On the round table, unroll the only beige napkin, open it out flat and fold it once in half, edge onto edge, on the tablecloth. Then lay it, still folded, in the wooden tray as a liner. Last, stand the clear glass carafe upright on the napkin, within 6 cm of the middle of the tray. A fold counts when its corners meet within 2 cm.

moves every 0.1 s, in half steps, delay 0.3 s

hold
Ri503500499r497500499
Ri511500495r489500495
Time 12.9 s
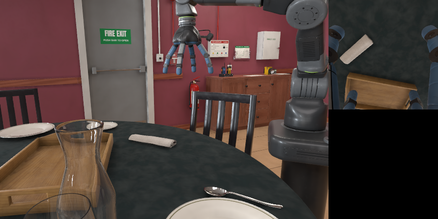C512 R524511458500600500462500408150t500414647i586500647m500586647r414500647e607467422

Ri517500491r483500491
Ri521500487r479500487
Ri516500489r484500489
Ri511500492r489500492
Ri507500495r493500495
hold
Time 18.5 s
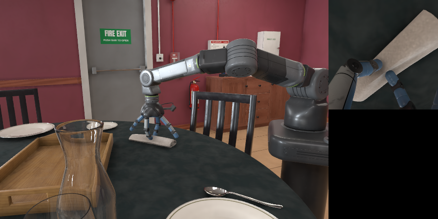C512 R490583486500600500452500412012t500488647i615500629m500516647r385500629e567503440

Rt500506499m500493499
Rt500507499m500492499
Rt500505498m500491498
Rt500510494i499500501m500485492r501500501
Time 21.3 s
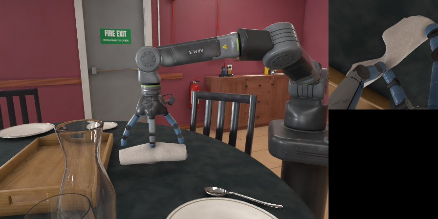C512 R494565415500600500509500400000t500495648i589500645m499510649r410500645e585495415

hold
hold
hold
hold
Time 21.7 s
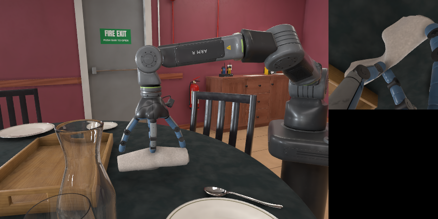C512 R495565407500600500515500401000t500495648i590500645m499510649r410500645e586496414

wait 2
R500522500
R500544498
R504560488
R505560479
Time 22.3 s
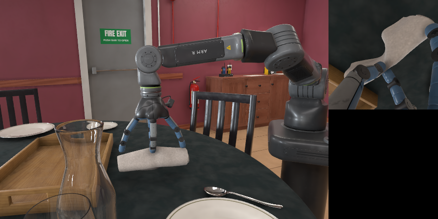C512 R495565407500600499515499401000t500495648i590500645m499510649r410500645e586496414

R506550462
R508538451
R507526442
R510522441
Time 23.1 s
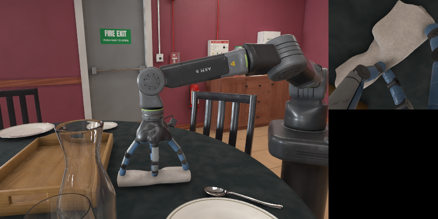C512 R496579397500600500515500401000t500495648i590500645m499510649r410500645e586504410

R505504470
hold
hold
hold
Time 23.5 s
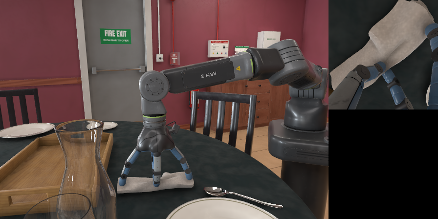C512 R498581387500600500515500401000t500495648i590500645m499510649r410500645e586507409

hold
Rt500523484i503500499m501466474r498500499
Rt500491501i511500494m501501498r489500495
Rt500454505i520500488m501548503r480500488
Rt500427499m501566500
Ri512500492m501560498r487500491
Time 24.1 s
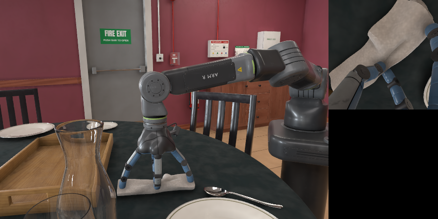C512 R498581385500600499515499401000t500495648i590500645m499510649r410500645e586507409

Rt500467493i508500493m500536494r491500493
hold
Rm500507498
hold
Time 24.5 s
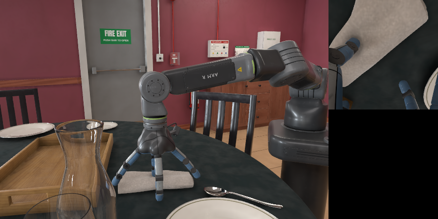C512 R498581386500600499515499401118t500430650i609500634m500564651r391500633e586507409

Ri501500500r498500498
Ri500500501
Ri500500501
R500498500
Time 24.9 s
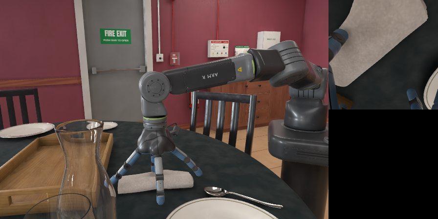C512 R498581386500600499515499401143t500420647i614500629m500579647r387500631e586507409

R500494500
R500480500502494500500i501500499
R500460500502486500500
R499450506500470500500
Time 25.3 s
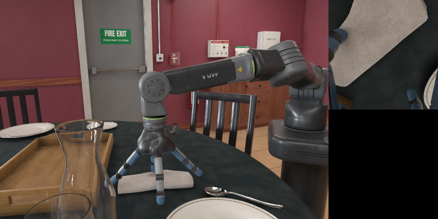C512 R498581386500600499515499401144t500420647i614500630m500580647r387500631e586507409

R496450514500452500500
R497462522500436500500
R496478528500422500500
R495490534500414500500
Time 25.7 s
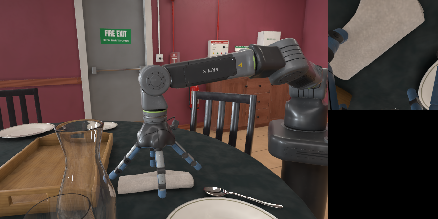C512 R498576386500600500523500403144t500420647i613500631m500580647r387500631e586505409

R494498538500412500500
R494500539500410500500
R494500539500410500500
R494500539500408500500
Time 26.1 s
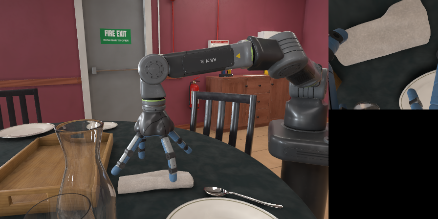C512 R497571390500600500561500421144t500420647i613500631m500580647r387500631e586501411

R496500538500410500500
R496500538500414500500
R495500534500424502500
R496500526500442502500
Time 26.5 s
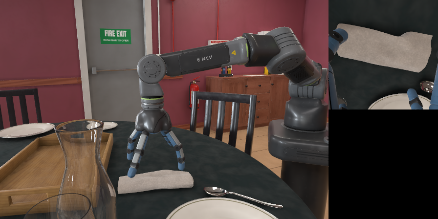C512 R496571397500600500593500464144t500420647i613500631m500580647r387500631e585498413

hold
hold
hold
hold
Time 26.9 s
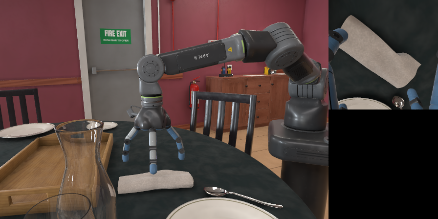C512 R495571403500600500600500510144t500420647i613500631m500580647r387500631e585495416

Ri504500496r496500497
Ri493500505r507500505
Ri490500508r510500508
Ri487500510r514500510
Ri486500509r514500509
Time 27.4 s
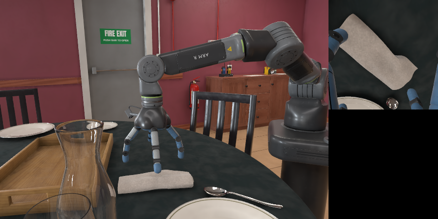C512 R495571403500600500599500515144t500420647i613500630m500580647r386500630e585494416

Ri485500508r515500509
Ri485500508r515500508
Ri484500507r515500507
Ri484500506r516500506
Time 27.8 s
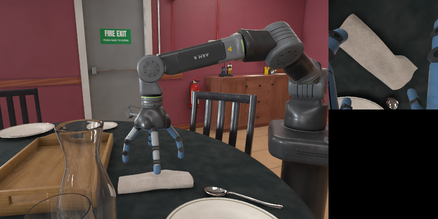C512 R495571403500600500599500515144t500420647i599500641m500580647r400500640e585494416

Ri484500505r516500505
Ri484500504r516500504
Ri483500503r516500503
Ri483500503r517500503
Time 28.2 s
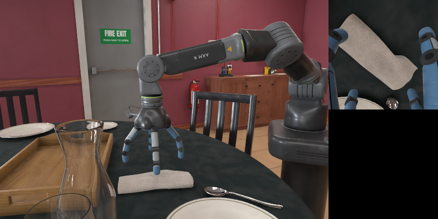C512 R495571403500600500599500515144t500420647i580500651m500580647r418500649e585494416

Ri483500502r517500502
Ri483500501r517500501
Ri483500500r517500500
Ri483500499r516500499
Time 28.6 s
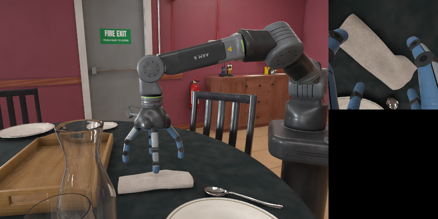C512 R495571403500600500599500515144t500420647i560500655m500580647r437500654e585494416

Ri483500498r516500498
Ri484500497r516500497
Ri484500496r516500496
Ri484500495r516500496
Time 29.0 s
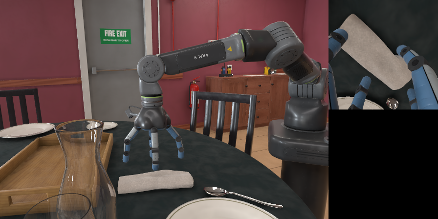C512 R495571403500600500599500515144t500420647i540500656m500580647r458500654e585494416

Ri484500495r515500495
Ri485500494r515500494
Ri485500493r514500493
Ri486500492r514500493
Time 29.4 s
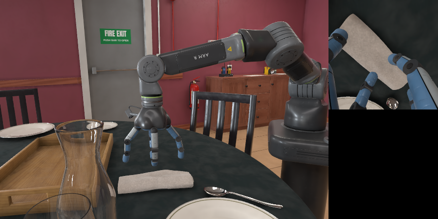C512 R495571403500600500599500515144t500420647i520500652m500580647r477500650e585494416

Ri486500492r513500492
Ri486500491r513500492
Rr513500492
R499512506r513500491
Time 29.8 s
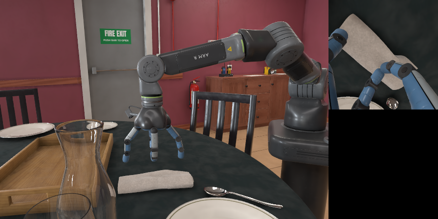C512 R495571403500600500599500515144t500420647i504500645m500580647r492500644e585494416

R498532514
R497552522
R496564524
R497566518
R498560510e491530492
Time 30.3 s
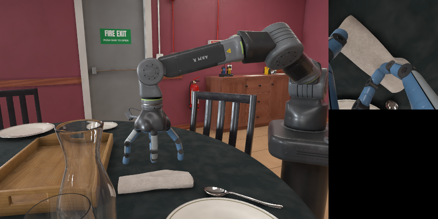C512 R495574405500600500599500515144t500420647i504500645m500580647r493500643e585495416

R498544514
R496526528
R491510555
R486504587
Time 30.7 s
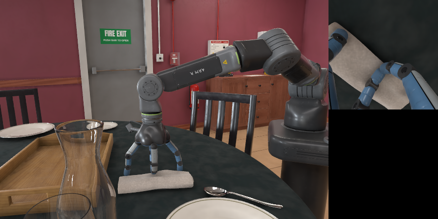C512 R495585408500600500599500515144t500420647i504500645m500580647r493500643e583499415

R484502611
R482502623
R482502627500498500500
R479502628
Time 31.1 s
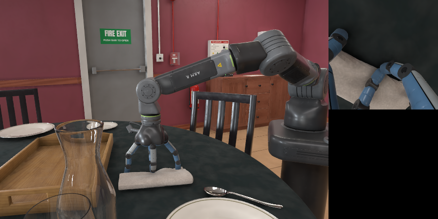C512 R493587418500600500599500515145t500420647i504500645m499581646r493500643e581499417

R479502628
R480500626
R482500627
R482502627
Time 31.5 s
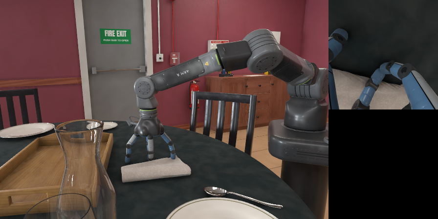C512 R490587440501600500599499515145t500420647i504500645m499581646r493500643e576498425

R482502627
R482502627
R479500628
R479500628
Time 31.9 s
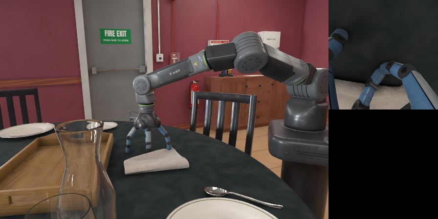C512 R486587462501600500599499516145t500420647i504500645m499581646r493500643e571498435

R479502628
R482502627
R482502625504500503500
R483500619510500504500
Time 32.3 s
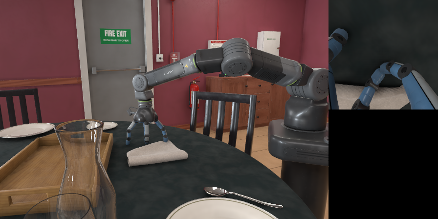C512 R483587484501600500599499516145t500420647i504500645m499581646r493500643e565502448

R484502613517500505500
R483502609525500506500
R483502607530500505500
R483502609532500505500
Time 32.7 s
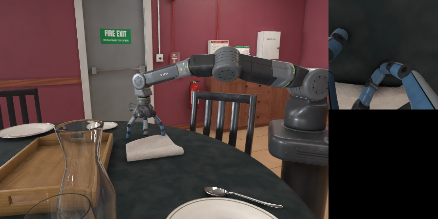C512 R480587505500600503599499516145t500420647i504500645m499581646r493500643e561507463

R484502603529500507500
R485502593527500506500
R489502569519500505500
R492502539512500504500
